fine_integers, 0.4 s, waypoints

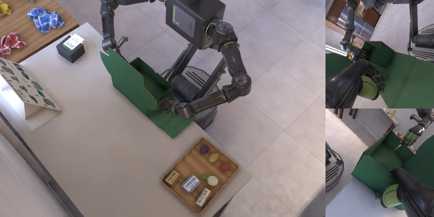R 436 -108 797, 4 1 -100, -4 100 1, 4, tips 16 39 123, 21 57 124, 4 58 124, -13 57 121, -27 57 109. L 461 252 857, 21 -20 -95, 42 90 -10, 8, tips 16 -36 123, 21 -59 124, 4 -61 125, -13 -62 121, -28 -63 109. Base. Camera 1148 892 2506, -36 -35 -87, -72 70 1
43591,-10790,79653,-694,31043,142,357,1632,3886,12254,2119,5736,12402,449,5751,12391,-1250,5703,12106,-2706,5660,10855,46120,25231,85737,5961,28137,-2294,826,1550,-3650,12289,2114,-5862,12445,443,-6089,12455,-1255,-6163,12121,-2765,-6336,10937,0,0,0

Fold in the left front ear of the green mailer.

43416,-11077,78531,-702,31096,108,0,1878,6313,11139,2027,4504,11877,487,5239,12174,-1219,5421,11999,-2685,5594,10835,47923,24789,83992,4438,28366,-2118,901,1506,-3285,12480,2053,-6063,12558,443,-6068,12567,-1269,-6234,12119,-2759,-6332,10939,-3,12,3
